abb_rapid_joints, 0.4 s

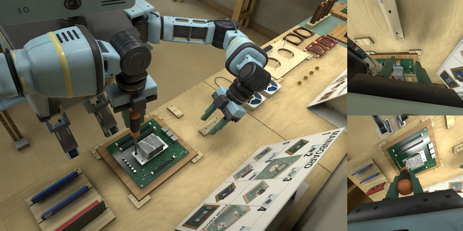R joints 158 14 -101 100 -55 84 93, 416 -10 207, 2 -1 -100, 21 98 0, 29. L joints 118 54 -80 95 120 -86 -69, 501 226 93, -19 -50 -85, 94 -35 0, 53. Torso joints 360. Base. Camera 779 -249 721, -45 49 -75, 66 74 8
T_ROB_R: MoveAbsJ [158.4,14.5,-100.8,100.2,-55.1,84.4,92.5], vmax, fine, tool0;
T_ROB_R: g_MoveTo 28.9;
T_ROB_L: MoveAbsJ [118.3,54.4,-80.5,95.3,119.6,-86.3,-68.9], vmax, fine, tool0;
T_ROB_L: g_MoveTo 52.5;
Set_torso [359.5];
Set_base [0.0,0.0,0.0];

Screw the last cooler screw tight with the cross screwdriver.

T_ROB_R: MoveAbsJ [154.3,14.7,-96.7,99.6,-58.1,88.3,130.6], vmax, fine, tool0;
T_ROB_R: g_MoveTo 0.0;
